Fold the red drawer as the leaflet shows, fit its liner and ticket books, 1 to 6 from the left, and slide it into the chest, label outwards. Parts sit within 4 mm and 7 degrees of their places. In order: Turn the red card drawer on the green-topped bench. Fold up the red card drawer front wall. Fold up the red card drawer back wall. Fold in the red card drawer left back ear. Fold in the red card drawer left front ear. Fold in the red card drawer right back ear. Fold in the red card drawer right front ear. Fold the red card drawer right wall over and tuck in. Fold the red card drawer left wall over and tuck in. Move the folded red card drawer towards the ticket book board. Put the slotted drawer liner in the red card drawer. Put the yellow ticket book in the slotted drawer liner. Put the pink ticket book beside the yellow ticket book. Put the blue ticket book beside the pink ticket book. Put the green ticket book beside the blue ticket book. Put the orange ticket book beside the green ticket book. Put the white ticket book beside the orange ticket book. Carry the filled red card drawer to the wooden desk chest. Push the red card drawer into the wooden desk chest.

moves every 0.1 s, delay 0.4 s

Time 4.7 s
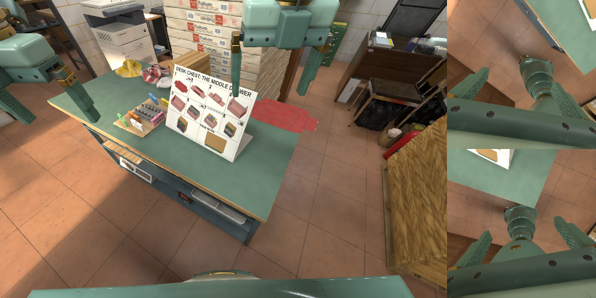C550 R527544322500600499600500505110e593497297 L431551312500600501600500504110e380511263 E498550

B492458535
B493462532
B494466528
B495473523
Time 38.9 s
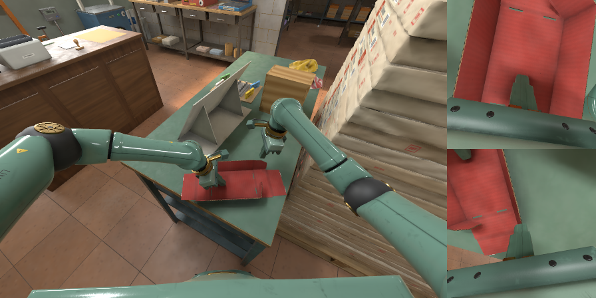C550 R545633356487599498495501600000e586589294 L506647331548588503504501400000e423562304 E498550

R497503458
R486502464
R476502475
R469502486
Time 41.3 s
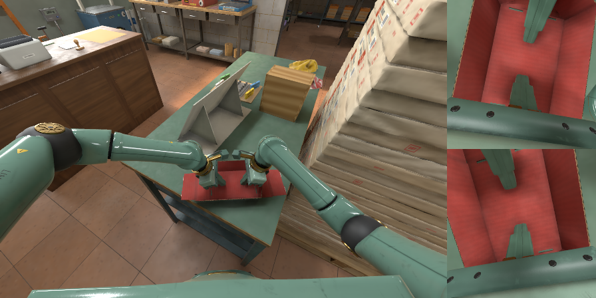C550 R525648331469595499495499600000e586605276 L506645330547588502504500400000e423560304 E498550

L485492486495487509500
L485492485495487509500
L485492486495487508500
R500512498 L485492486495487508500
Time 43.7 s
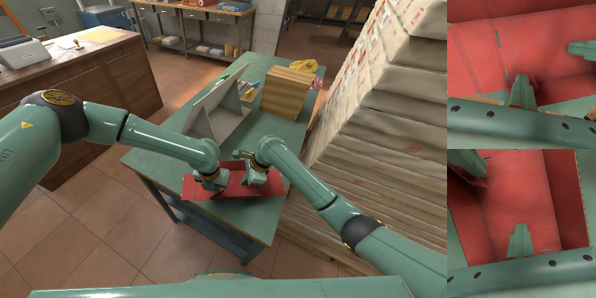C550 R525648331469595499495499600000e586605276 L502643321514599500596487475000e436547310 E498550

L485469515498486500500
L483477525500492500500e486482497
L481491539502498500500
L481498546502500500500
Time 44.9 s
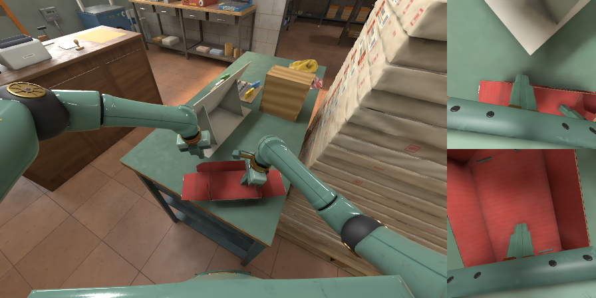C550 R525648331469595499495499600000e586605276 L483636356513598515599486504000e427547308 E498550

L518501465494500500500
L527500477
L532500489
L531501500
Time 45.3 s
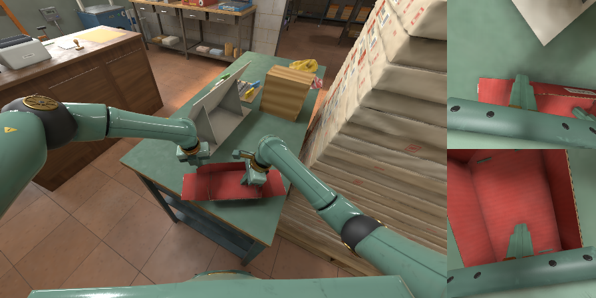C550 R525648331469595499495499600000e586605276 L484642344514599504599486506000e426549308 E498550

L527501508
L518500511
L508499509
L497494496
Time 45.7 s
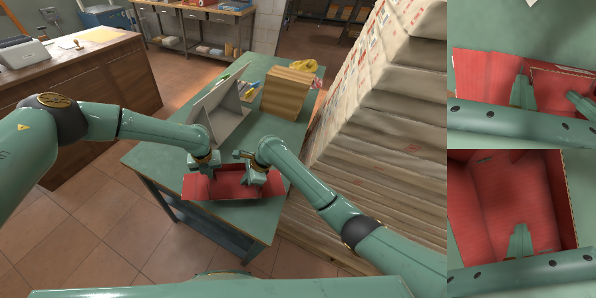C550 R525648331469595499495499600000e586605276 L496643338513599502599487506000e435550309 E498550

L489486483e482480500
L485474483e479471500
L483468487499500501500e478469498
L471476486498500507500e482470497
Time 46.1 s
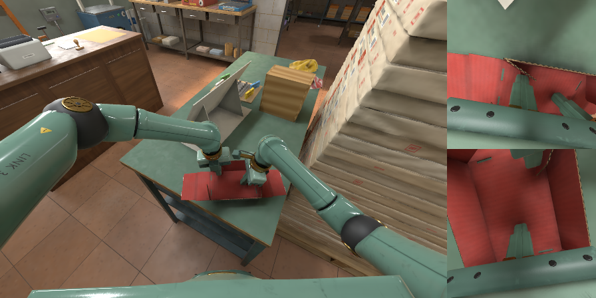C550 R525648331469595499495499600000e586605276 L500641339513599501599487506000e438550309 E498550

L457487482498500514500
L450497484499500513500e478487494
L448503489499500509500e465500490
L447508493499500505500e458511486
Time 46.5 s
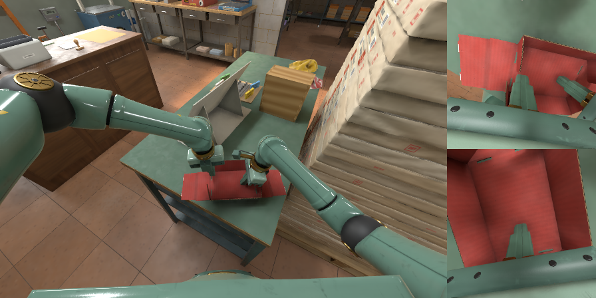C550 R525648331469595499495499600000e586605276 L491630332509600501599491506000e430537309 E498550

L451511496e457515483
L470508498e475510489
Le492503496
hold
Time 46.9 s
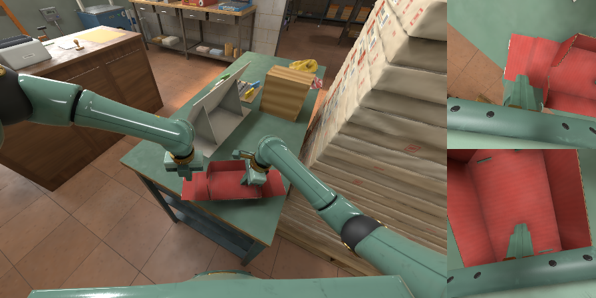C550 R525648331469595499495499600000e586605276 L469631326496600501600504506000e416536305 E498550

hold
hold
hold
L500501502
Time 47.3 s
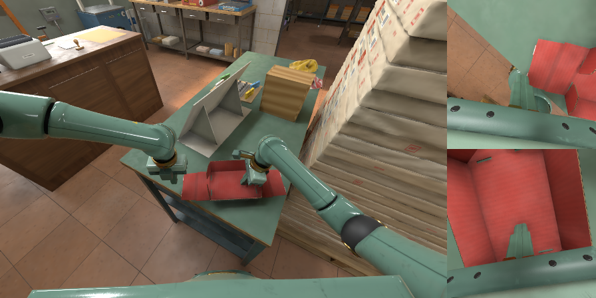C550 R525648331469595499495499600000e586605276 L462633326495600500600505506000e409538301 E498550

hold
hold
L500500501
hold
hold
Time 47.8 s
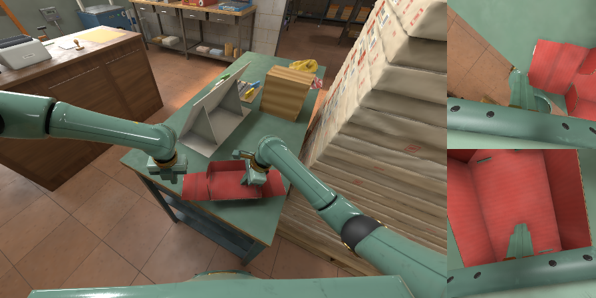C550 R525648331469595499495499600000e586605276 L462633326495600500600505506000e409539302 E498550

L500514501
L500527501
L500530502
L500527501
L500521500500500500500
L500515501
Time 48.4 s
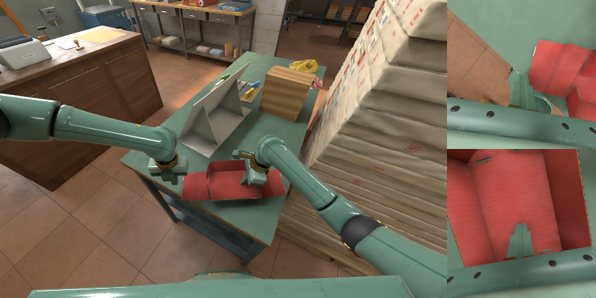C550 R525648331469595499495499600000e586605276 L462639326495600500600505506000e410543302 E498550

L500508501
hold
hold
L504502501
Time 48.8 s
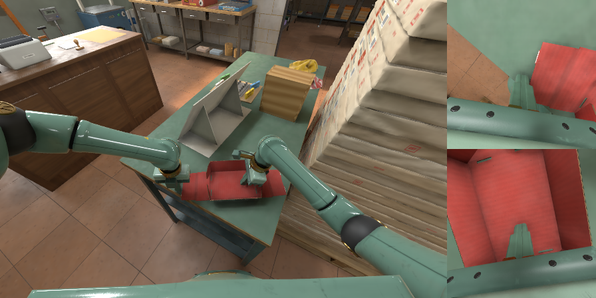C550 R525648331469595499495499600000e586605276 L462648326495600500600505506000e412549303 E498550

L508500501
L510495501
L506488502500500499500
L508482502500500496500
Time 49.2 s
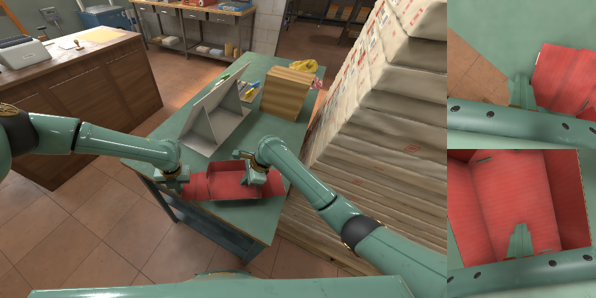C550 R525648331469595499495499600000e586605276 L462648326495600500600505506000e413549303 E498550

L511480502500500492500
L514484502501500488500
L516489502501500485500
L519494502501500484500
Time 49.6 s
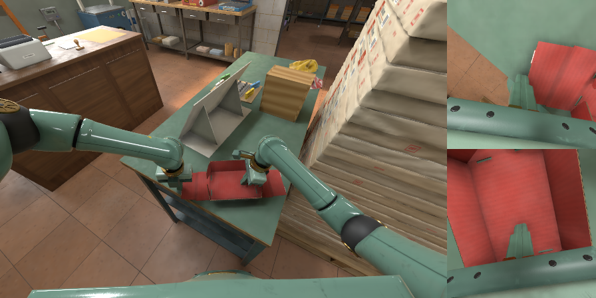C550 R525648331469595499495499600000e586605276 L465644326496600500600504506000e413547303 E498550

R500512498499500500500 L522498503501500484500
L525502503500500485500
L522502503501499486500
L511508501
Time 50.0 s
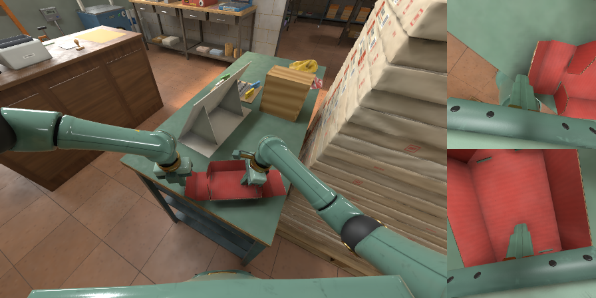C550 R525648331470595499495499600000e586605276 L471638327516599501599484506000e406547300 E498550

L500515500500500498500
L496518500499501505500
L494517501499500511500
L495514500499500514500
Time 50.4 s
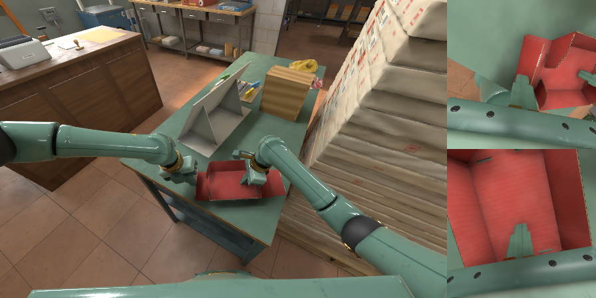C550 R525648331469595500495499600000e586605276 L479639327533594503594467506000e404553297 E498550

L495511500499500515500e525493514
L498507501499500513500
L501503502499500510500
L504501501500500506500
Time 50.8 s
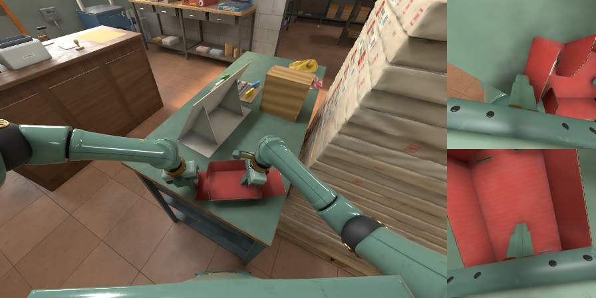C550 R525648331469595500495499600000e586605276 L476646327520598501598480506000e410554300 E498550

L504501501
hold
hold
L504497501500500496500
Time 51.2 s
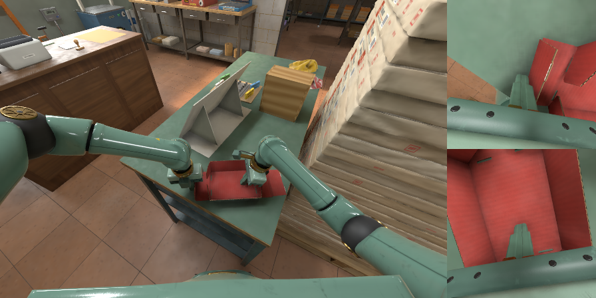C550 R525648331469595500495499600000e586605276 L476648327505600500600495506000e418552305 E498550

L504493501500500491500
L505490501501500489500
L507489501501500488500
L509489501500500489500
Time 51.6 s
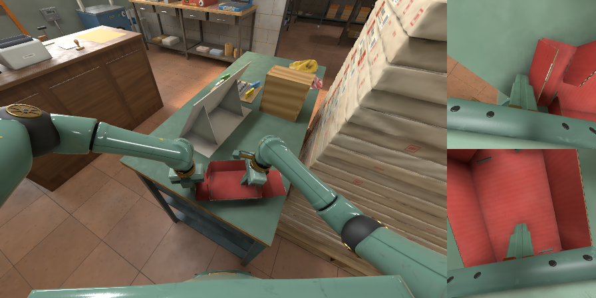C550 R525648331469595500495499600000e586605276 L476648327506600501600494506000e418552304 E498550

L511489502500500490500
L514489502500500491500
L517490502500500493500
L518493502500500495500
